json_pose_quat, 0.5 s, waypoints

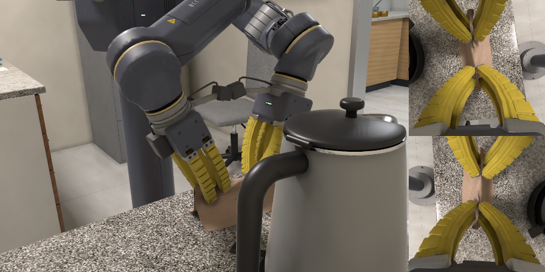R 568 -377 44, 20 36 -91, 92 -40 4, 1. L 603 -298 45, -12 -39 -91, -92 40 -5, 2. Camera 939 -844 351, -60 73 -33, 78 62 -5
{"right": {"position": [0.568, -0.377, 0.044], "rotation": [0.097, -0.815, -0.540, -0.187], "gripper": 0.001}, "left": {"position": [0.603, -0.298, 0.045], "rotation": [0.160, 0.531, -0.821, 0.132], "gripper": 0.002}}

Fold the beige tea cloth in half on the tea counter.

{"right": {"position": [0.587, -0.384, 0.077], "rotation": [0.041, -0.804, -0.550, -0.222], "gripper": 0.004}, "left": {"position": [0.621, -0.305, 0.078], "rotation": [0.124, 0.518, -0.825, 0.188], "gripper": 0.005}}
